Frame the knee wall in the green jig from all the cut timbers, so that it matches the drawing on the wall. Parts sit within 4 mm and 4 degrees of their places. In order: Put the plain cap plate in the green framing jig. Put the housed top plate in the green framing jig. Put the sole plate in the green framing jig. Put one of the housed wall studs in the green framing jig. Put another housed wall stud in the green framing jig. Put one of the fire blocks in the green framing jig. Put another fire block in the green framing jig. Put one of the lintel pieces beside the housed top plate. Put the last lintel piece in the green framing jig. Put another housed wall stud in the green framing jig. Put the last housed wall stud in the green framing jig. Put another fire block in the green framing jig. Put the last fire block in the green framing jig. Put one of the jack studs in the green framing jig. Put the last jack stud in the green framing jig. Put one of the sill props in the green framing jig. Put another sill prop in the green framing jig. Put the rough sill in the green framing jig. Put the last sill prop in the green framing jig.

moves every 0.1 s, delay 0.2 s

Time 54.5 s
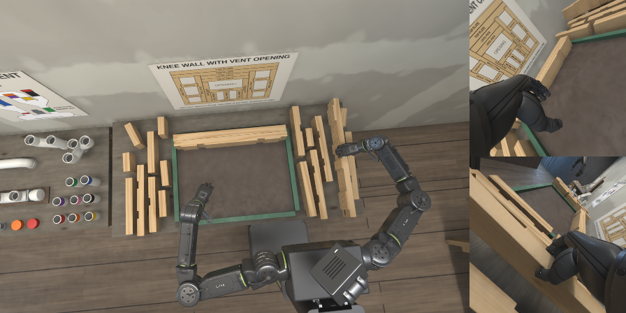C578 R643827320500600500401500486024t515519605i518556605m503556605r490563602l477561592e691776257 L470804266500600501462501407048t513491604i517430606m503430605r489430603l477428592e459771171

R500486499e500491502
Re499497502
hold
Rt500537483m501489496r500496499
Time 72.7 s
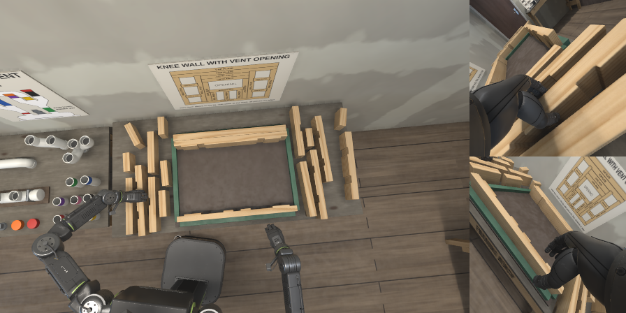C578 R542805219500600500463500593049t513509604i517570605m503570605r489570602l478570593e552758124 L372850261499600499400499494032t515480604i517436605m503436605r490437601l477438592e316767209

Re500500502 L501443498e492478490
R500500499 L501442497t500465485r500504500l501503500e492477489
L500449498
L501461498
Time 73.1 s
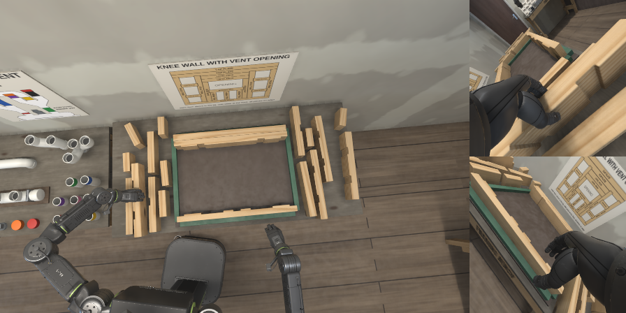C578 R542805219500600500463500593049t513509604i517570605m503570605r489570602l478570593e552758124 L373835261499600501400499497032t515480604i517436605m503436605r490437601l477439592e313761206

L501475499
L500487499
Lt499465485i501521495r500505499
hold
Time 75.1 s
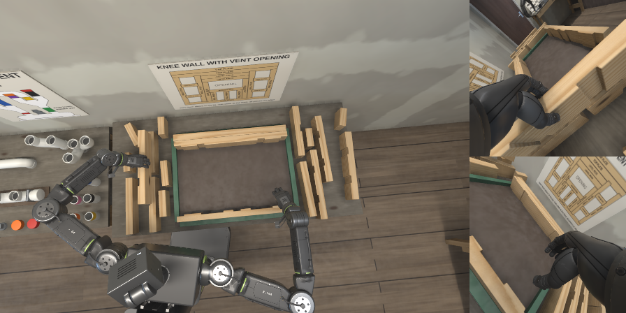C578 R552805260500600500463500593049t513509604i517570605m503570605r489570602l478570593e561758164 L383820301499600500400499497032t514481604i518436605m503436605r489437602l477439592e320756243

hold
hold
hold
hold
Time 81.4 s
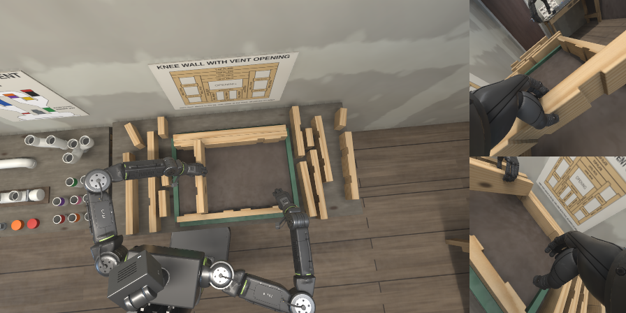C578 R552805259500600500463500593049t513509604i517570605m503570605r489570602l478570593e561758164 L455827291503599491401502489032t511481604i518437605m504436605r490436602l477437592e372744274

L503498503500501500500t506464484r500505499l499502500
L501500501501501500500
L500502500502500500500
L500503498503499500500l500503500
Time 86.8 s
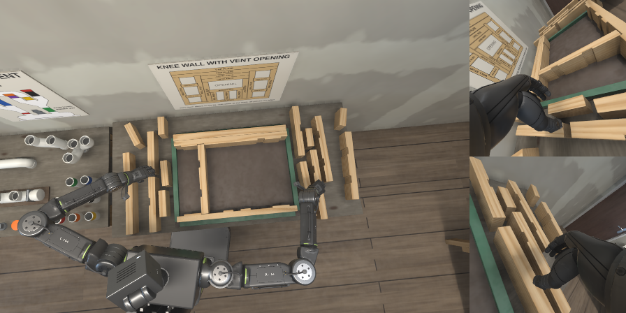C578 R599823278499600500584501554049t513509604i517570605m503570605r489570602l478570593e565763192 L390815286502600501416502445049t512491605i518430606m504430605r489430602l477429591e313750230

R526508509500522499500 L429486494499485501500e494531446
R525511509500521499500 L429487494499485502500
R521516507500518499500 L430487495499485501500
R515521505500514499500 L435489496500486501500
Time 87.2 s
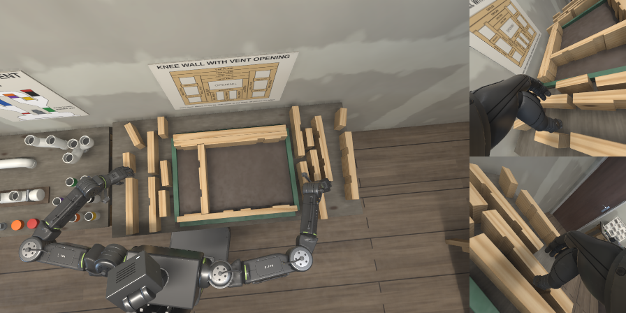C578 R609826282499600500596501526049t513509604i517570605m503570605r489570602l478570593e563767206 L363810284502600501429502430049t512491605i518430606m504430605r489430602l477429591e307768203

R509527503500509499500 L448491496500489501500
R504531501 L463493496499492501500
R502527500 L479495497499496501500
R501520499
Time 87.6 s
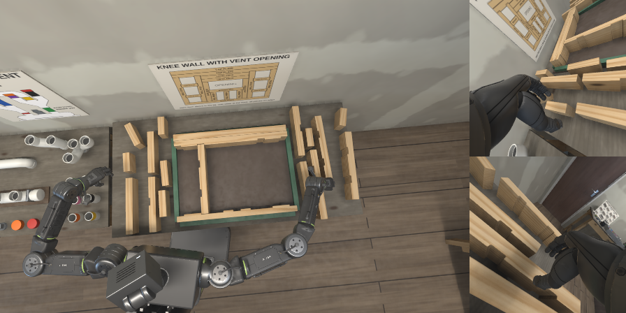C578 R615834284499600500599501511049t513509604i517570605m503570605r489570602l478570593e559772215 L343806283501600501441502420049t512491605i518430606m504430605r489430602l477429591e308773194

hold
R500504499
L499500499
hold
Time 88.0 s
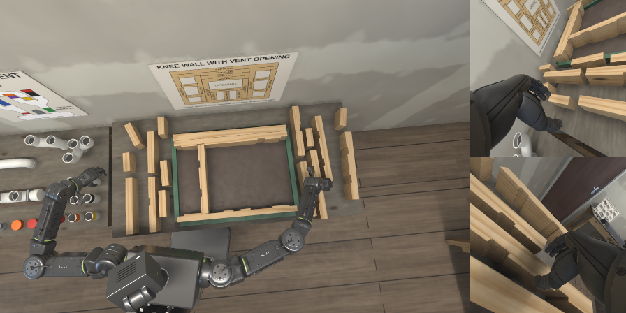C578 R615841284500600500599500510049t513509604i517570605m503570605r489570602l478570593e558774216 L339805283501600500442501418049t512491605i518430606m504430605r489430602l477429591e308773193

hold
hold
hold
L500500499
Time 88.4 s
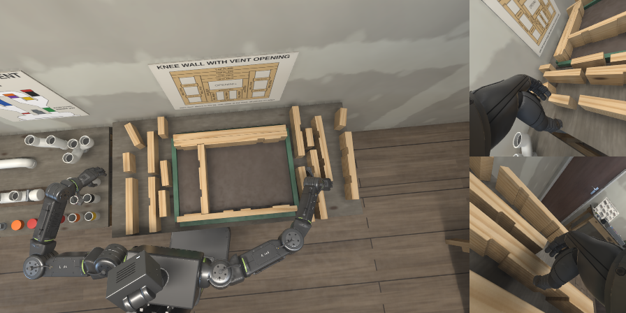C578 R615841284500600500599500510049t513509604i517570605m503570605r489570602l478570593e558774217 L339805283500600500442501418049t512491605i518430606m504430605r489430602l477429591e308773193

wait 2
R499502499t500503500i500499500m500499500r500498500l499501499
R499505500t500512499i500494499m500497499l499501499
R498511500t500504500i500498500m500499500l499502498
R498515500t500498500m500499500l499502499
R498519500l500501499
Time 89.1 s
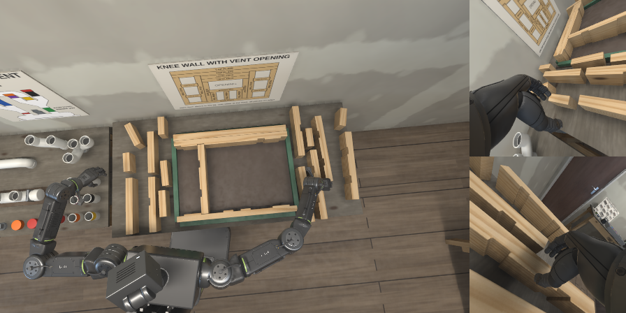C578 R615843284500600500599500510039t513516604i517566605m503568605r489569602l477569593e558775217 L339805283500600500442501418049t512491605i518430606m504430605r489430602l477429591e308773194

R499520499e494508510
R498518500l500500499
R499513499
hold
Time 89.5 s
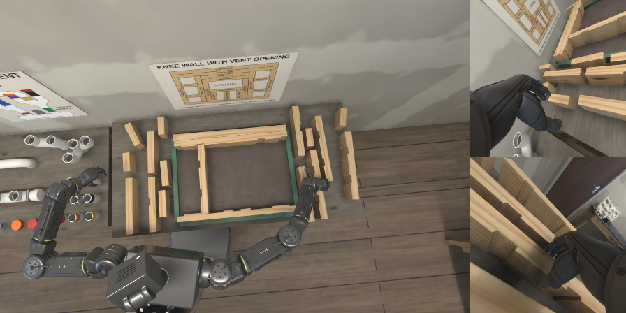C578 R614849284500600500599500510044t513511604i517568605m503568605r489569602l477570592e556778219 L339805283500600500442500418049t512491605i518430606m504430605r489430602l477429591e308773194

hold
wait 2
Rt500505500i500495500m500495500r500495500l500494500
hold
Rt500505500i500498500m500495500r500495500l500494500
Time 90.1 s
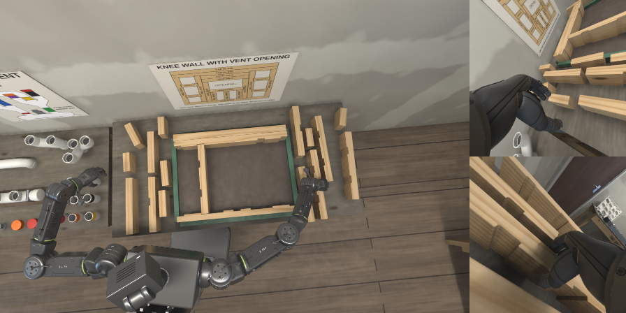C578 R614852284500600500599500510044t513511604i517568605m503568605r489568602l477570591e555779221 L339805283500600500442501418049t512491605i518430606m504430605r489430602l477429591e308773193

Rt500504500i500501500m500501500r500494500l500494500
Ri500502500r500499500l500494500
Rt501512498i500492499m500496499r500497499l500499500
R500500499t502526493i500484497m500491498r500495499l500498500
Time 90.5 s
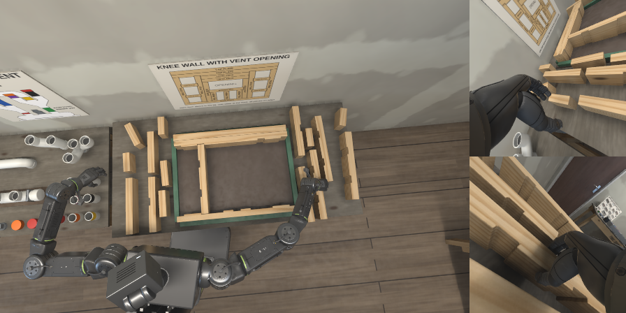C578 R614852284500600500599500510037t513515604i517565605m503565605r489563603l477562591e555779221 L339805283500600500442500418049t512491605i518430606m504430605r489430602l477429591e308773194

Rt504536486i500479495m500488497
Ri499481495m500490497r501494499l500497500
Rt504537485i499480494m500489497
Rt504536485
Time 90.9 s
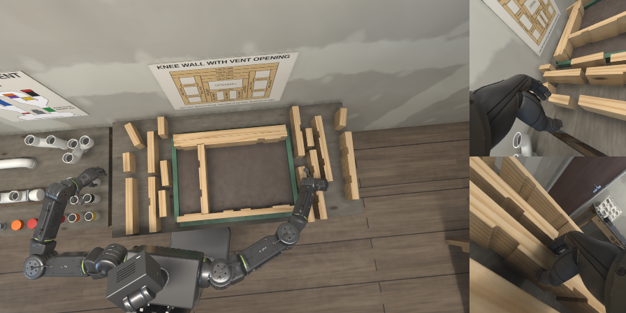C578 R614852284500600500599500511032t513517604i518562605m503563605r489563602l477562592e555779221 L339805283500600500442500418049t512491605i518430606m504430605r489430602l477429591e308773194

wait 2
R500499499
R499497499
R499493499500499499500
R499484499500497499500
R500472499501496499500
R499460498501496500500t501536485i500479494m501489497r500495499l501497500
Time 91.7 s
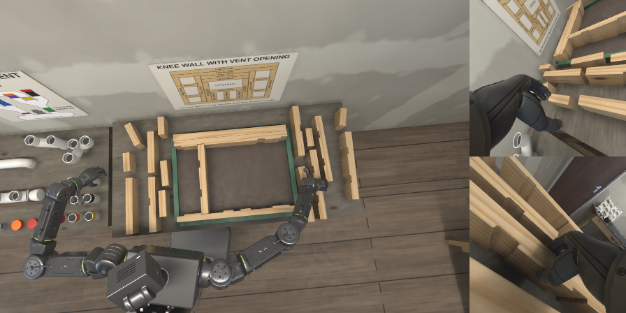C578 R614851284500600500599500511032t513518604i517562605m503562605r490562602l477562592e556779220 L339805283500600500442500418049t512491605i518430606m504430605r489430602l477429591e308773194

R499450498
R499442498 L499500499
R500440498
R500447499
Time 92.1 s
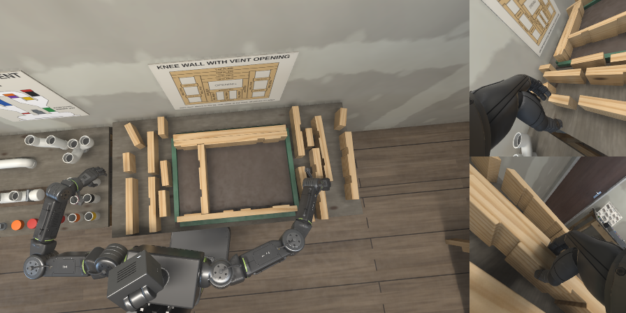C578 R615840284500600501599499515032t515517604i518562605m503562605r489561602l477559592e559773215 L339805283500600500442500418049t512491605i518430606m504430605r489430602l477429591e308773193

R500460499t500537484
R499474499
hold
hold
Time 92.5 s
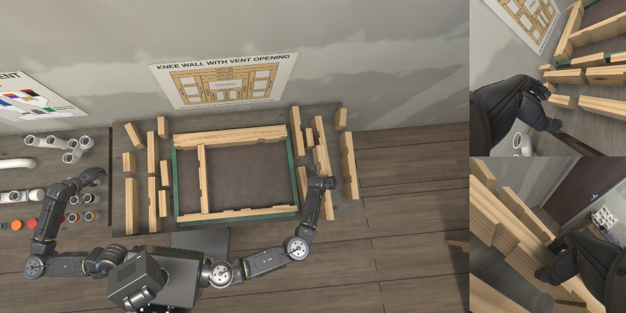C578 R615822284500600501599500516032t515518604i518562605m503562605r489561602l477559592e562767210 L339805283500600500442500418049t512491605i518430606m504430605r489430602l477429591e308773194

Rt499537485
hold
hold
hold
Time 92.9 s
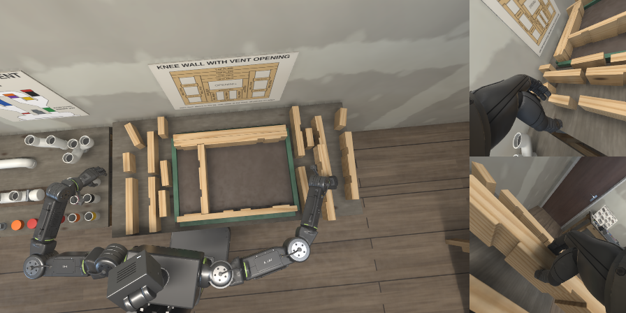C578 R615820284500600501599500516032t514517604i518562605m503562605r489561602l477559592e562766210 L339805283500600500442500418049t512491605i518430606m504430605r489430602l477429591e308773194

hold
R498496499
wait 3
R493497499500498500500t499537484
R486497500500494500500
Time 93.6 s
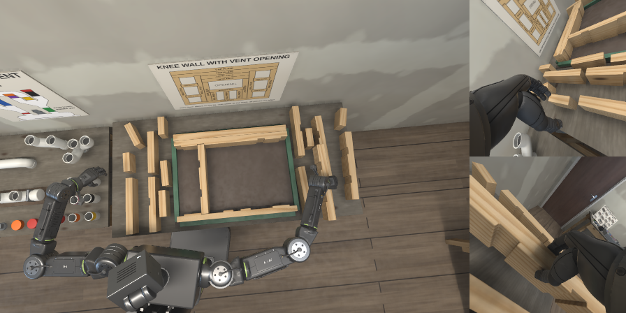C578 R615820284500600501599500516032t514517604i518562605m503562605r489561602l477560592e562766210 L339805283500600500442500418049t512491605i518430606m504430605r489430602l477429591e308773194

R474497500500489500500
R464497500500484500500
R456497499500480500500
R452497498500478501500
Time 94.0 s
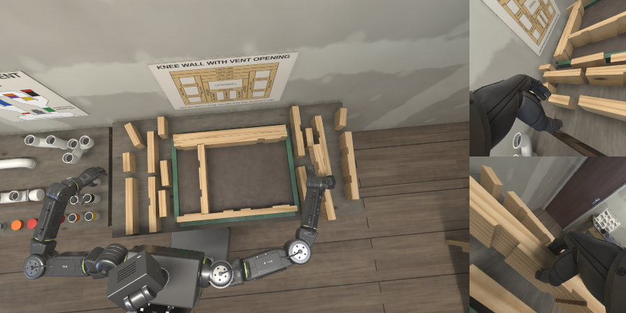C578 R611820284500600500598500522032t513517604i518562605m503562605r489561602l477560592e562766207 L339805283500600500442500418049t512491605i518430606m504430605r489430602l477429591e308773194

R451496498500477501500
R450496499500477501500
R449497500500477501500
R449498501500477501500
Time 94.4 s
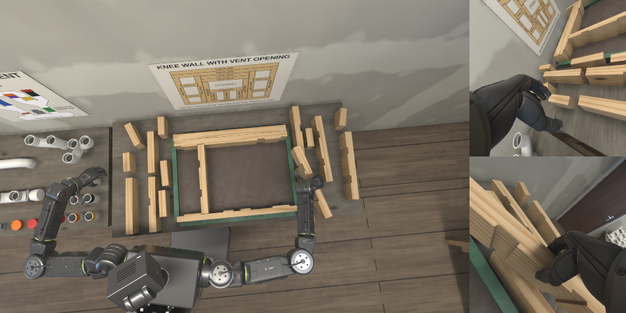C578 R593820284500600500588500548032t513517604i518562605m503562605r489561602l477560592e564764197 L339805283500600500442500418049t512491605i518430606m504430605r489430602l477429591e308773194

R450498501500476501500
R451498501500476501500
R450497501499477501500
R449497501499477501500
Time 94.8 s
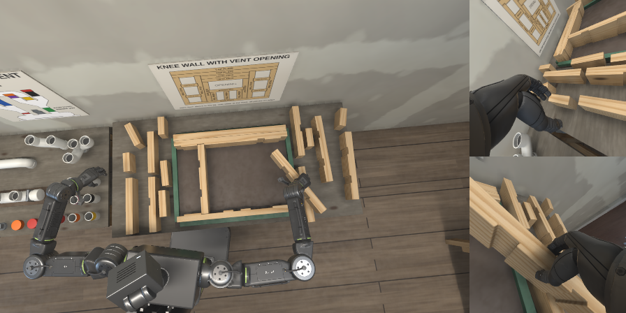C578 R578820285500600500574500568032t513517604i518562605m503562605r489561602l477560592e565764193 L339805283500600500442500418049t512491605i518430606m504430605r489430602l477429591e308773194

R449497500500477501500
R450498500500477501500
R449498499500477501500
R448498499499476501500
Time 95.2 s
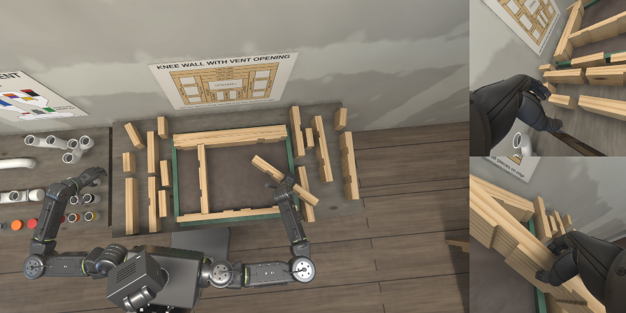C578 R561820286499600499552501585032t513517604i518562605m503562605r489561602l477560592e565763192 L339805283500600500442500418049t512491605i518430606m504430605r489430602l477429591e308773194

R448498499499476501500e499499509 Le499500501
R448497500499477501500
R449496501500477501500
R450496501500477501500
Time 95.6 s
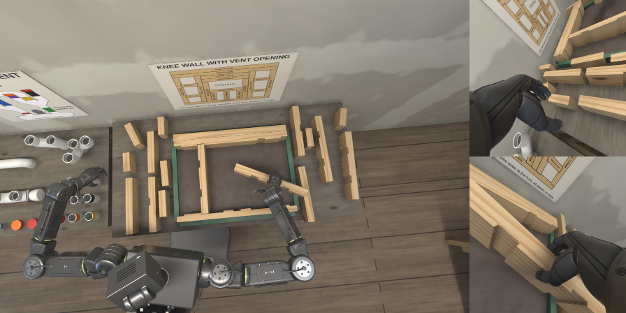C578 R541820285499600498523502597032t513517604i518562605m503562605r489561602l477560592e565764195 L339805283500600500442500418049t512491605i518430606m504430605r489430602l477429591e308773194

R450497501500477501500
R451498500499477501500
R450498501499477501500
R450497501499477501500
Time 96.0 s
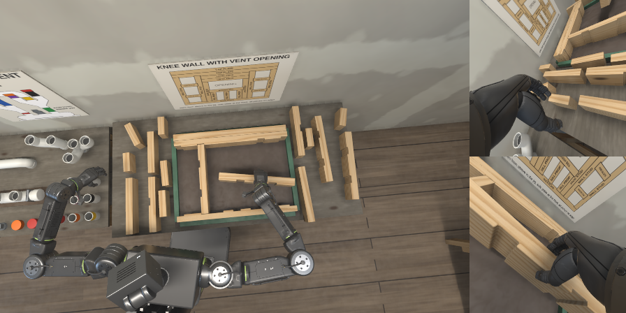C578 R524820286499600498496502600032t513517604i518562605m503562605r489561602l477560592e564765201 L339805283500600500442500418049t512491605i518430606m504430605r489430602l477429591e308773194

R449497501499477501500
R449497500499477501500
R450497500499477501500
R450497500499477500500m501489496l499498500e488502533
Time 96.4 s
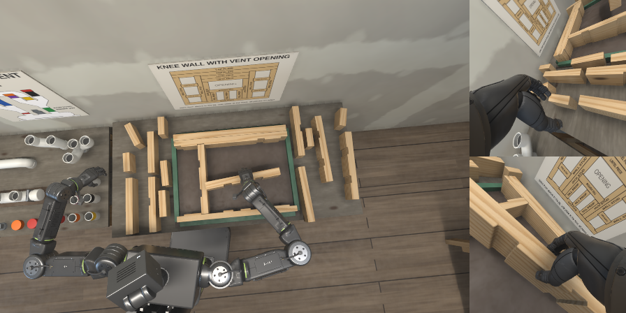C578 R506820287499600496468504595032t513517604i518562605m503562605r489561602l477560592e561767211 L339805283500600500442500418049t512491605i518430606m504430605r489430602l477429591e308773194

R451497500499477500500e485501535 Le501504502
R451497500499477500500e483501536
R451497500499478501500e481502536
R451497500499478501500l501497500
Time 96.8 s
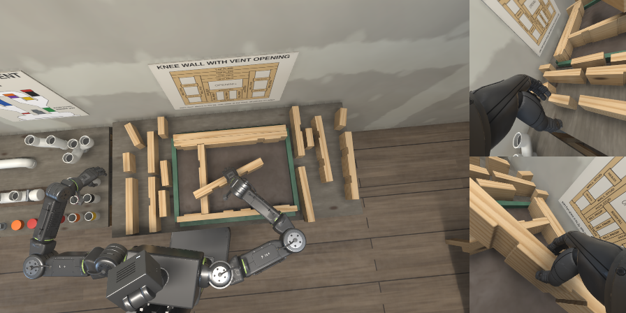C578 R491820287501600494446505584032t512517604i518562605m504562605r489561602l476560592e558767219 L339805283500600500442500418049t512491605i518430606m504430605r489430602l477429591e308773194

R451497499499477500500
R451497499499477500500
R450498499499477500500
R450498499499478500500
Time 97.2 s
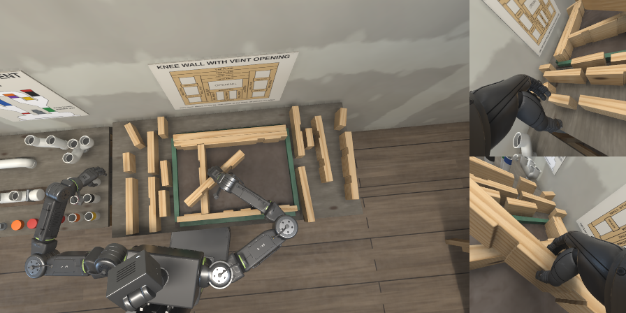C578 R471820287503600493423507563032t512517604i518562605m504562605r489561602l477560592e548769235 L339805283500600500442500418049t512491605i518430606m504430605r489430602l477429591e308775194

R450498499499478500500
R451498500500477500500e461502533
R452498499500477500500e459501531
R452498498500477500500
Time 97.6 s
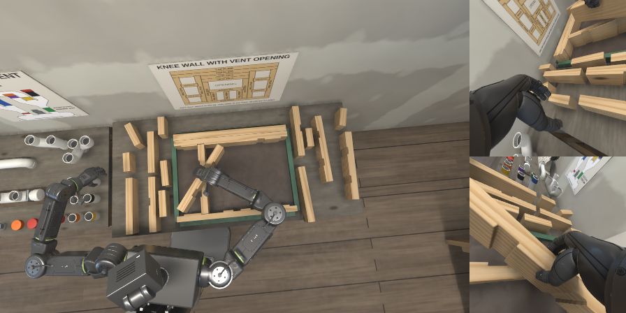C578 R456820288505600492410508543032t512517604i518562605m504562605r489561602l477560592e539770245 L339805283500600500442500418049t512491605i518430606m504430605r489430602l477429591e308775194

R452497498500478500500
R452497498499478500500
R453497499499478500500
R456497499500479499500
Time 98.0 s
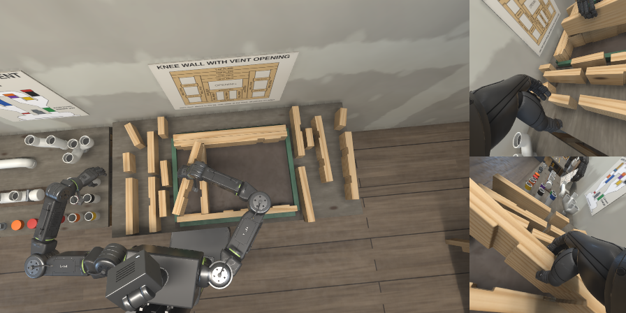C578 R437820288508599493401509513032t512517604i518562605m504562605r489561602l477560592e520772257 L339805283500600500442500418049t512491605i518430606m504430605r489430602l477429591e308774194

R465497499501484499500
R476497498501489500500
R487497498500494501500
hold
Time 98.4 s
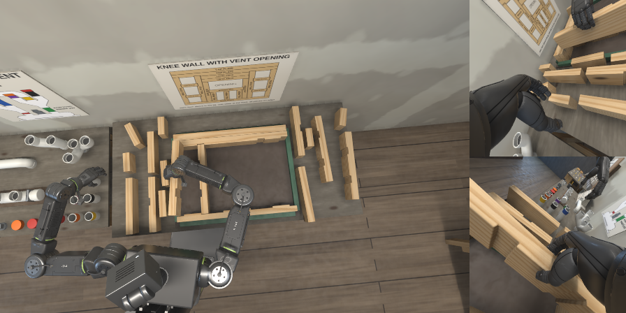C578 R422820288511599494401510490032t512517604i518562605m504562605r489561602l477560592e506773262 L339805283501600500442500418049t512491605i518430606m504430605r489430602l477429591e308774194

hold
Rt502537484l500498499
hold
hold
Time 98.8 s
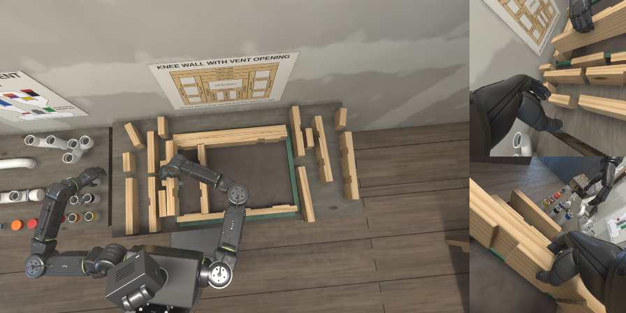C578 R420820288510599494401509486032t512517604i518562605m504562605r489561602l477560592e504773262 L339805283500600500442501418049t512491605i518430606m504430605r489430602l477429591e308774194

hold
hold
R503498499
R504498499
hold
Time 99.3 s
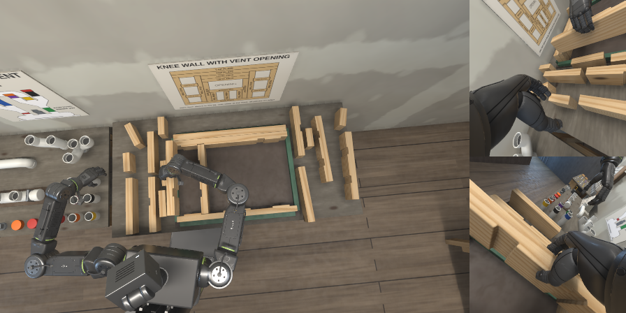C578 R420820288510599494401509486032t512517604i518562605m504562605r489561602l477560591e504773262 L339805283501600500442501418049t512491605i518430606m504430605r489430602l477429591e308774194

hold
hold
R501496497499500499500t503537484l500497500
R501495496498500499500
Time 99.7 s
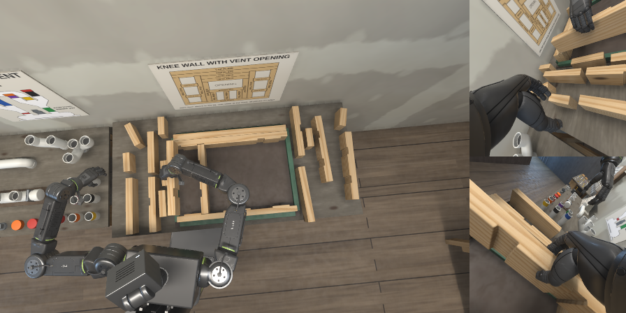C578 R421820288510599494401509486032t512517604i518562605m504562605r489561602l477560591e505774262 L339805283501600500442501418049t512491605i518430606m504430605r489430602l477429591e308774194

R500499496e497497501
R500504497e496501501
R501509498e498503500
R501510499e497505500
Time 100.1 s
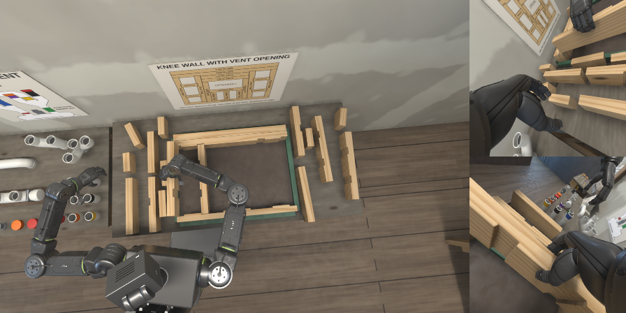C578 R421821287511599493402510486032t513517604i518562605m504562605r489561602l477560591e504773262 L339805283501600500442501418049t512491605i518430606m504430605r489430602l477429591e308774194

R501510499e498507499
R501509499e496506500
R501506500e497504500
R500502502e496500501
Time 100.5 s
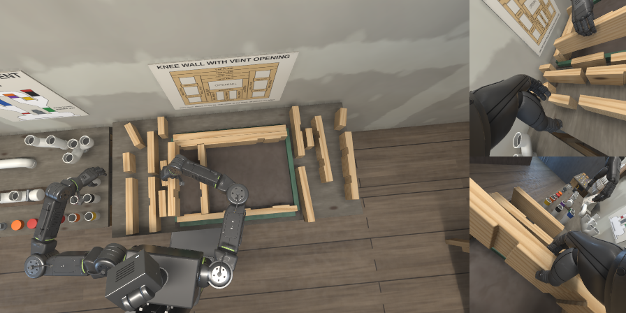C578 R421825287511599492401510486032t513517604i518562605m504562605r489561602l477560591e504776262 L339805283501600500442501418049t512491605i518430606m504430605r489430602l477429591e308774194

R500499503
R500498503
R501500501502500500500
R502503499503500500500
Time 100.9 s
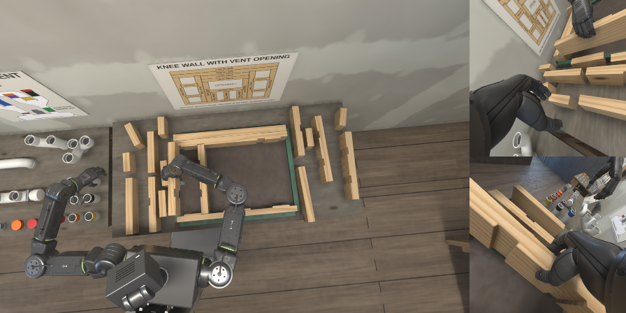C578 R420826288511599492402510486032t513517604i518562605m504562605r489561602l477560591e503776262 L339805283501600500442501418049t512491605i518430606m504430605r489430602l477429591e308774194

R502505498503500500500
R502506498503500500500
R502506498503500501500
R502506498504500501500
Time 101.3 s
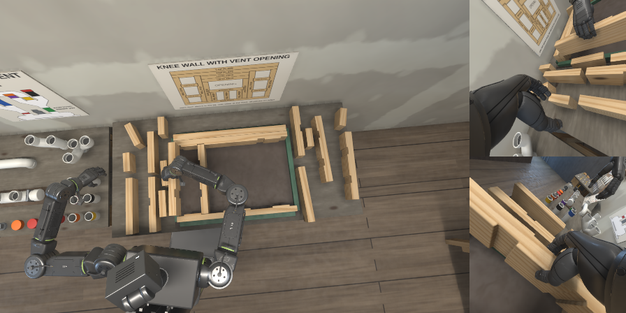C578 R421828288511599495402510486032t514517604i518562605m504562605r489561602l477560591e504776262 L339805283501600500442501418049t512491605i518430606m504430605r489430602l477429591e308774194

hold
hold
hold
hold
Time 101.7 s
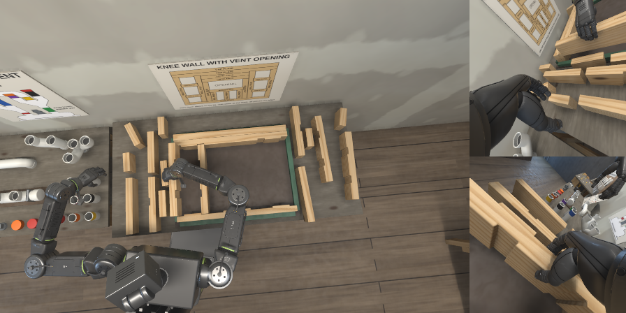C578 R421830287510599499402510486032t514517604i518562605m504562605r489561602l477560591e505777261 L339805283501600500442501418049t512491605i518430606m504430605r489430602l477429591e308774194

R503507499
R504515498499501499500
R506521498
R507522500
R508516501
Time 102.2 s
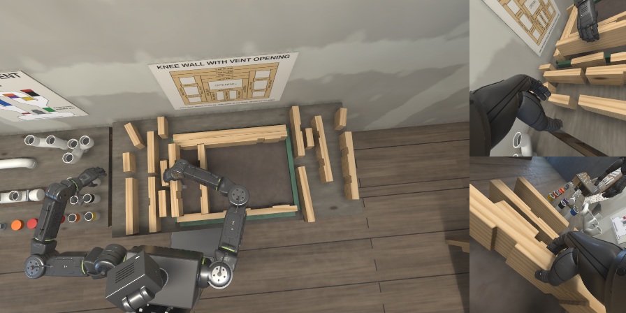C578 R422833286511599498402510486032t514517604i518562605m504562605r489561602l477560591e506779261 L339805283501600500442501418049t512491605i518430606m504430605r489430602l477429591e308774194

R507508499l502498500
R506502498
R505501498
R505504499500500501500
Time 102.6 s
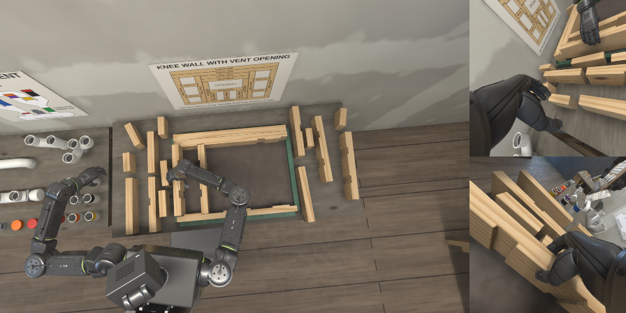C578 R424839287511599498402510486032t513517604i518562605m504562605r489561602l477560592e506782260 L339805283501600500442500418049t512491605i518430606m504430605r489430602l477429591e308774194

R504507500
R503509500500500501500m500489497r501495499l500499500
R503510500500500501500
R502511500500501503500
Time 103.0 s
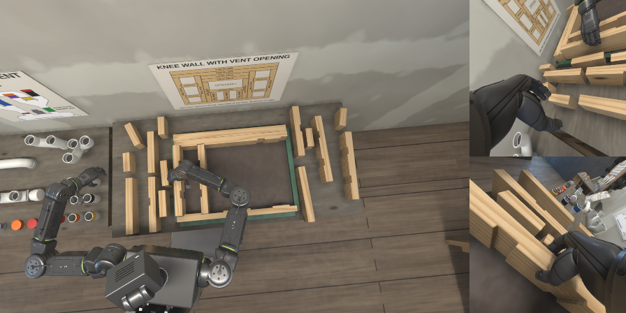C578 R424842287509600498401509486032t513517604i518562605m504562605r489561602l478560592e507784259 L339805283501600500442501418049t512491605i518430606m504430605r489430602l477429591e308774194

R502511500500501505500
R502508499500501506500
R501503498500500505500
R500500497500500505500e503503498
